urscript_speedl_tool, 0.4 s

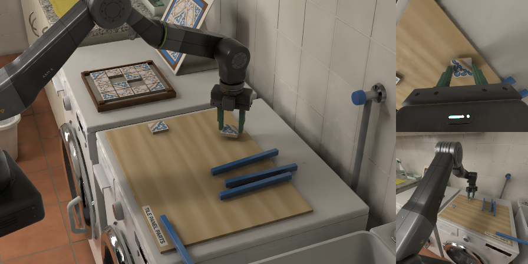R 85 887 1424, 0 100 0, 96 0 -29, 48. Base. Camera 928, -1 54 84, 100 1 0

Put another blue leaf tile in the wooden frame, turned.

speedl(in_tool([0.077, -0.143, -0.104, 0.00, 0.01, 0.28]), a=5)
rq_move(167)
set_base([0.000, 0.000, 0.000])
